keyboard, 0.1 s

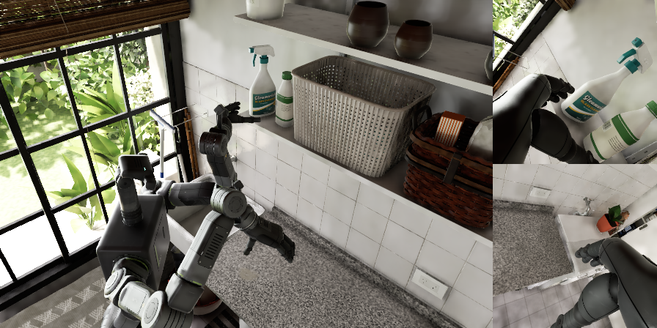R 63 804 713, 0 100 0, 100 0 -2, 96, tips 15 -12 123, 21 106 124, 4 106 125, -13 107 122, -28 104 102. L 3 595 1145, 81 9 58, 57 5 -82, 96, tips 15 12 123, 21 -106 124, 4 -107 126, -12 -107 122, -27 -101 104. Camera 1412, 0 58 82, 100 0 0

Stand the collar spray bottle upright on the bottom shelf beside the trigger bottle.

esc
